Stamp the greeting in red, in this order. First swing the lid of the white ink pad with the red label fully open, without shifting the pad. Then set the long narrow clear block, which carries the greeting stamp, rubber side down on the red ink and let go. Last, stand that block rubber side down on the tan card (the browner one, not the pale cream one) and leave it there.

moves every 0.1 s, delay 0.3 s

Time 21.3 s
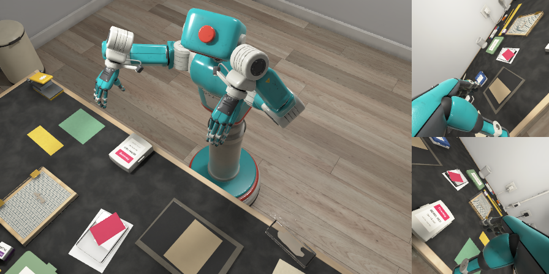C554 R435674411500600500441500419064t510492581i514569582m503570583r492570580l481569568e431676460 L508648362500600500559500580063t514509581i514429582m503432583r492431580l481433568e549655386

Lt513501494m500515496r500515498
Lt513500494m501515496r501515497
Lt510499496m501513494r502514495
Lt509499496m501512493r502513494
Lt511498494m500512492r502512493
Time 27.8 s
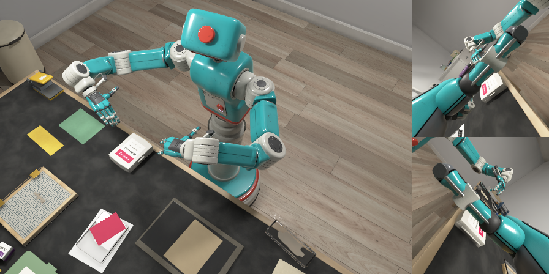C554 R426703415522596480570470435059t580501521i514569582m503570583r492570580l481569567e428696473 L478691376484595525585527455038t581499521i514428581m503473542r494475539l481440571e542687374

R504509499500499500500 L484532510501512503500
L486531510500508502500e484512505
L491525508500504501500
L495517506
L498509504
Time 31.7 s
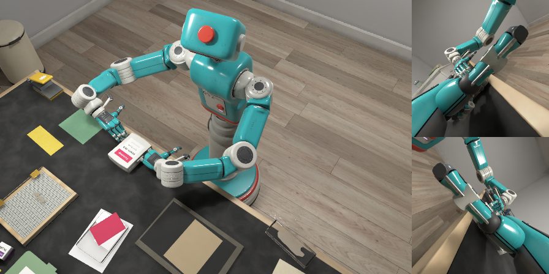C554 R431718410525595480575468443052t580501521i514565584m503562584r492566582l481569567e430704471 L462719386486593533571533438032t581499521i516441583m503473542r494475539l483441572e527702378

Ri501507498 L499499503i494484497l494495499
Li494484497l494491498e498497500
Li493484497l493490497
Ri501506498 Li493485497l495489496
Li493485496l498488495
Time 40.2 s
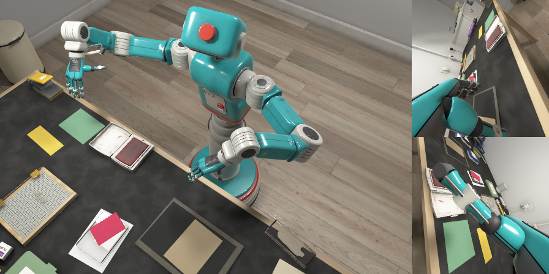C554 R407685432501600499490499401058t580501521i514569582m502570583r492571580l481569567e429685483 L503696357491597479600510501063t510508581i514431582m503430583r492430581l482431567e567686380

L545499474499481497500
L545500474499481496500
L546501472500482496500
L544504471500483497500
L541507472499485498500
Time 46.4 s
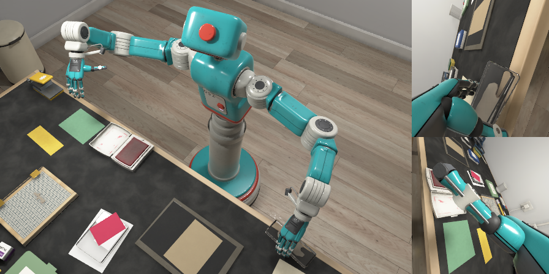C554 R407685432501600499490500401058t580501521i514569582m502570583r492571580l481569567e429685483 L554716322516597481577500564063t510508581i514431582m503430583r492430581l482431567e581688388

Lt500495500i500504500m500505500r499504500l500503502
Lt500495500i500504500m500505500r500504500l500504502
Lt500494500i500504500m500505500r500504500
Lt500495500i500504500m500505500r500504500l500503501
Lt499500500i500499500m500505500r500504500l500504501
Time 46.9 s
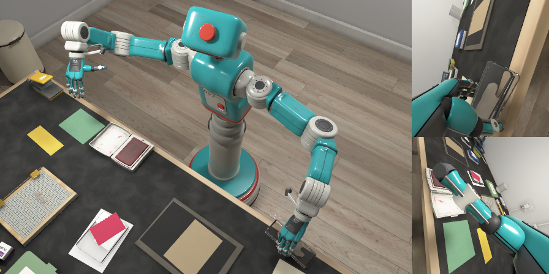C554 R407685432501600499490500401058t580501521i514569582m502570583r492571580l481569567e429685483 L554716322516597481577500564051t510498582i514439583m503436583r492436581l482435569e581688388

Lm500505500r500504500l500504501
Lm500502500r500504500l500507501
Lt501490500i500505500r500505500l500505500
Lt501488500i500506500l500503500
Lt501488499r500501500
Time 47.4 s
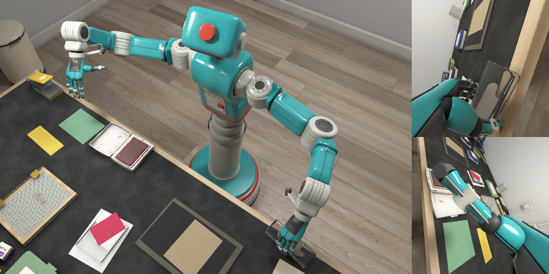C554 R407685432501600499490500401058t580501521i514569582m502570583r492571580l481569567e429685483 L554716322516597481577500564045t510497582i514440583m503443583r492442581l482442572e581688388

L501498501t501487499i500506500m500503499
L501495501t501486498i499507500m500504499
L500490502t501485498i499509499m500505499l500501500
L499483503t500484498i499510500r500502500l500502500
L498481503t500482497i500512499m500506499r500503500
L498487502t500481496m500507499l500502500
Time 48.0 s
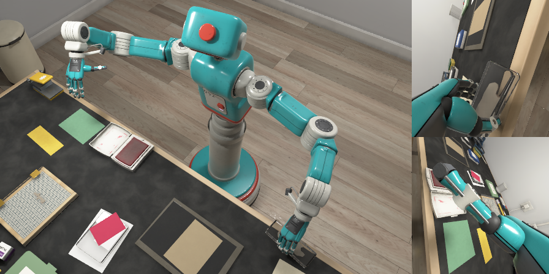C554 R407685432501600499490500401058t580501521i514569582m502570583r492571580l481569567e429685483 L555715322516597481577500564041t511494582i514441583m503444582r492442581l482446572e580688388

Lt500479496i500513499
L500498501t500477495i500513499m500507499r501504499
hold
hold
L495495505500502500500
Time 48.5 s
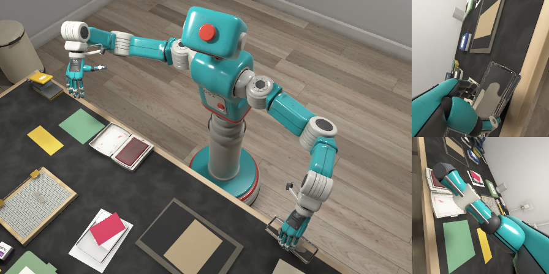C554 R407685432501600499490500401058t580501521i514569582m502570583r492571580l481569567e429685483 L554709322516597481577500564039t511493582i513443582m502444583r491442581l482448572e580687388

L487488510500504500500
L475483517500508500500
L464480525500511500500
L457484530501514500500
L455491531501516500500
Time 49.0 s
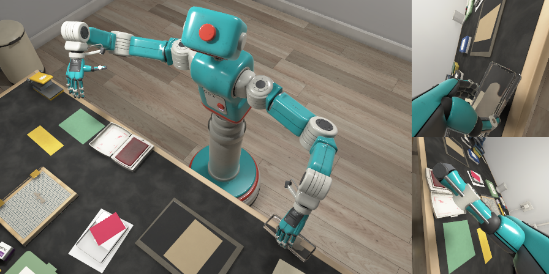C554 R407685432501600499490500401058t580501521i514569582m502570583r492571580l481569567e429685483 L551707323516597480578500562039t510493582i513443582m502444583r492442580l482448572e580687388

L454497531501518500500
L454498531501518500500
L454498531501518501500
L453498531501518501500e479500486
L452499531502518500500
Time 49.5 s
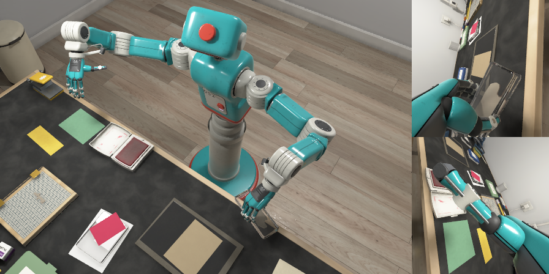C554 R407685432501600499490500401058t580501521i514569582m502570583r492571580l481569567e429685483 L529701338511597478592499540039t510493582i513443582m502444583r492442580l482448572e577687386

L452498531502518500500t499477495i501513499m501508499r499505500
L453499531501518500500
L455499530501518501500
L456499530501518501500
L455498530501517500500
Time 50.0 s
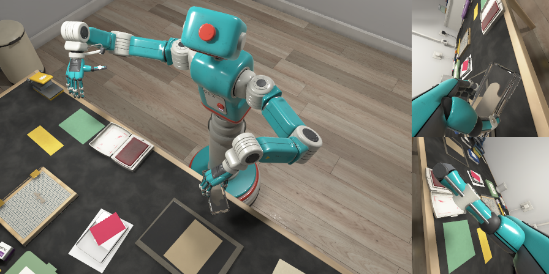C554 R407685432501600499490500401058t580501521i514569582m502570583r492571580l481569567e429685483 L504700354503598478600498508039t510493582i514443583m502444583r492442580l482448572e566687379

L454498530501517500500e455497495
L455499530501518501500e456495499
L455499531501518501500
L455499531501518500500
L457502529501516500500
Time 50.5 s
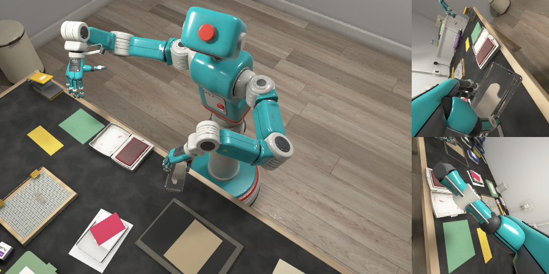C554 R407685432501600499490500401058t580501521i514569582m502570583r492571580l481569567e429685483 L479700370497598480597498475039t509493582i514443583m503444583r491442580l482448572e545687374

L461505526501513501500t502477495r501505500
L468509522501511501500
L474512520501508501500
L480513517500505500500
L486511513500503500500
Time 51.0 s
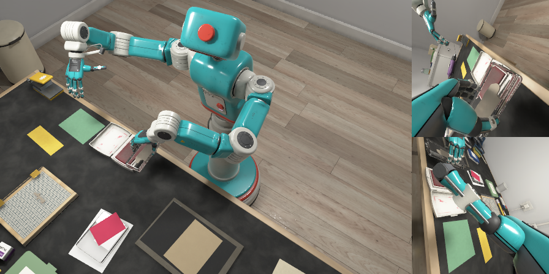C554 R407685432501600499489499401058t580501521i514569582m502570583r492571580l481569567e429685483 L455701385491598484585499448039t509493582i514443583m503444583r491442580l482448572e522686379

L493507508
L499503503500501501500
L501500501
hold
hold
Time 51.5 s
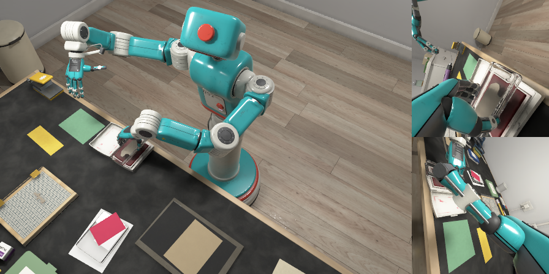C554 R407685432501600499490499401058t580501521i514569582m502570583r492571580l481569567e429685483 L445707393490598485580500440039t510493582i515443583m503444583r492442580l482448572e512688384

hold
hold
L503499500
L504499500
hold
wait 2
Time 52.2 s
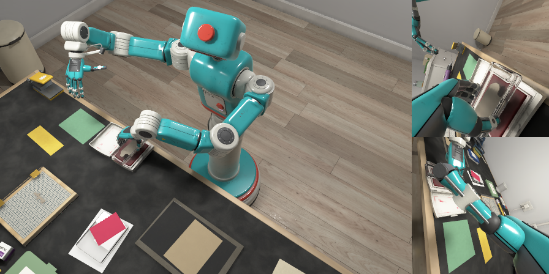C554 R407685432501600499490499401058t580501521i514569582m502570583r492571580l481569567e429685483 L445708393489598485580500439039t510493582i515443583m503444583r492442580l482448572e512689384

L501503501
L500507501
L500507500
L501505500
L501503501
L502502501
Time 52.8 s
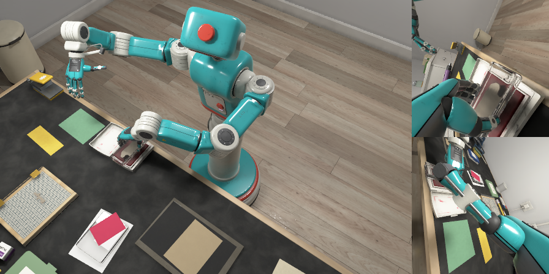C554 R407685432501600499490499401058t580501521i514569582m502570583r492571580l481569567e429685483 L445709393489598485580500439039t510493582i515443583m503444583r492442580l482448572e512690384

Lt502477495m499508498
hold
hold
Lt501488499i500506500m500504500r500502500
L502499500t499500500i501500500m501500500r501500500
Lt500502500i500498500m500498500r500498500l500498500
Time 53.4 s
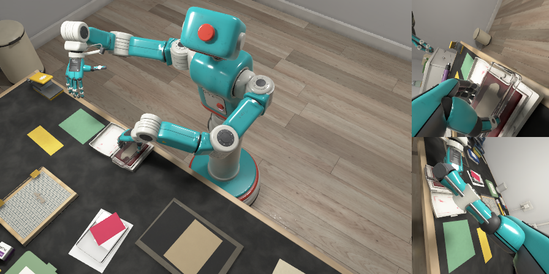C554 R407685432501600499490499401058t580501521i514569582m502570583r492571580l481568567e429685483 L445711393489598485580500439039t510493582i514443582m503444583r492442580l482448572e512691384

L502498501t500504500i500496500m500496500r500496500l500496500
L502494501t500511500i500491500m500490500r500489500l500488498
L502489501t500515498i500490499m500485499r500491500l500487497
L502485501t500509499i499495500m500489499
L502485501i499498500m500497499l500495498
L502490501t500499500m500502500l500498499
hold
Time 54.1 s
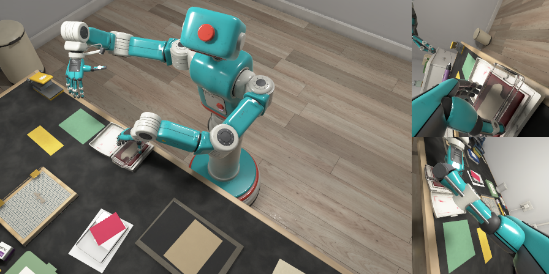C554 R407685432501600499490499401058t580501521i514569582m502570583r492571580l481568567e429685483 L445709393489598485580500440060t510504582i515434582m503434583r492432581l481438571e512689384

hold
hold
L502506500501500500500
L502512500501500499500
L502513500
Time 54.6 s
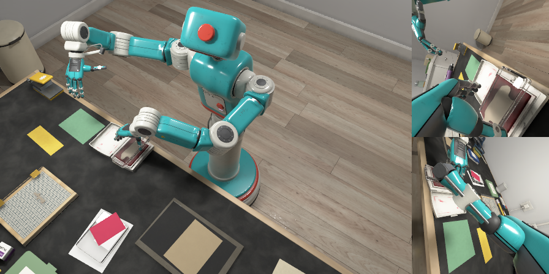C554 R407685432501600499490499401058t580501521i514569582m502570583r492571580l481568567e429685483 L445705393489598485580500439063t510506581i514432582m503432582r492431580l481433569e512687384

L502511501
L502506501
L502503501
hold
hold
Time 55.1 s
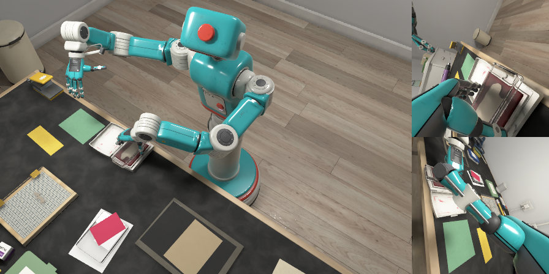C554 R407685432501600499490499401058t580501521i514569582m502570583r492571580l481568567e429685483 L445710393490599486580500439063t510506581i514432582m503432582r492431580l481433568e512690384

L502499500
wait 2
Lt500492501i500506500m500506500r500505500l500504502
hold
Lt500492501i500505500m500506500
Lt500494500i500505500m500505500r500505500l500504502
Lt500495500i500506500m500505500l500504502
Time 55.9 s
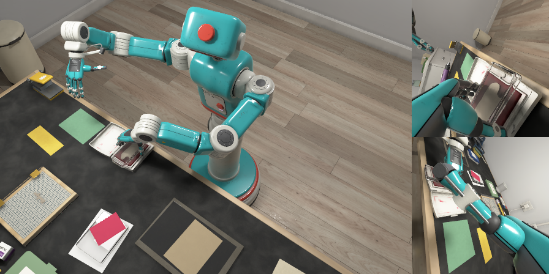C554 R407685432501600499490499401058t580501521i514569582m502570583r492571580l481568567e429685483 L445711393490599486580500439058t510503582i514435583m503434582r492434580l481435569e512691384

Lt500496500m500505500r500505500l500504501
Lt500495500i501500500m500505500r500505500l500505501
Lt500500499i500499500m500505500r500505500l500506500
Lt500496500i500504500m500501500r500507500
Lt501487499i500508500m500502500r500501500
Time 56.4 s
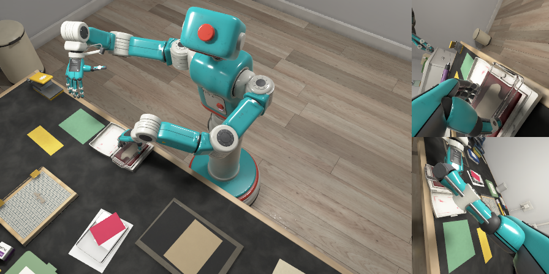C554 R407685432501600499490499401058t580501521i514569582m502570583r492571580l481568567e429685483 L445711393490599486580500439044t510496582i514442583m503442582r492441580l482441572e512691384

Lt501477497i500512500m500503500r500501500
Lt501476496m500505500r500502500
Lt501477496i500513499m500507499l500502500
L502497501i499515498
L503489501500499500500t500478495
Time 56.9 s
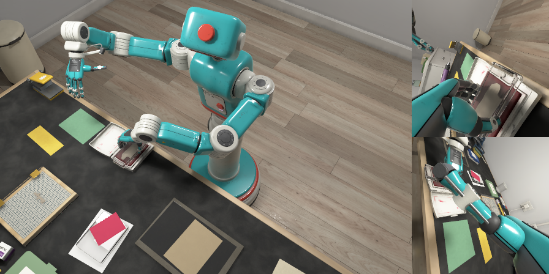C554 R407685432501600499490499401058t580501521i514569582m502570583r492571580l481568567e429685483 L445711393490599486580500439040t511493582i514443583m503443583r492442580l481446572e512691384

L504479499500497501500e500486500
L508475492500493501500
L513477485500489500500
L517487477500485500500
L520495470500482500500
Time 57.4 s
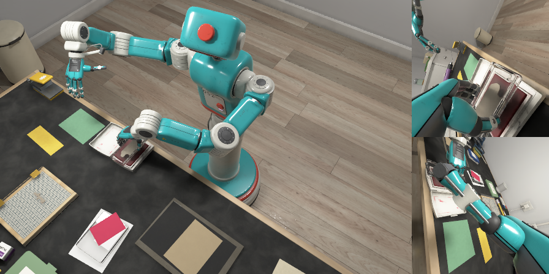C554 R407685432501600499490499401058t580501521i514569582m502570583r492571580l481568567e429685483 L446705392490598486581500442039t510493582i513444583m503444583r492442581l481448572e512688384

L521499468501481500500
L522500469500481500500
L522500470500481500500
L522499470500480500500
L522500469500480500500
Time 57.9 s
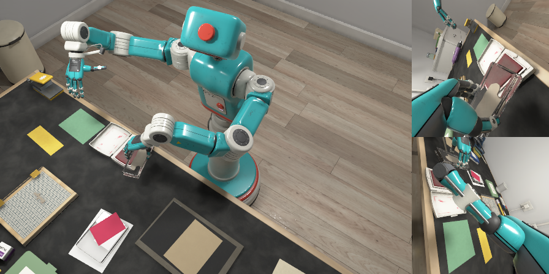C554 R407685432501600499490499401058t580501521i514569582m502570583r492571580l481568567e429684483 L454701378494599484595500469039t510493582i513444582m503444583r492442581l481448572e521685379

L522501469500481500500
L522501469500481500500t499478496i501513499
L521500469500481500500
L521499468500481500500e510496499
L521498468500481500500
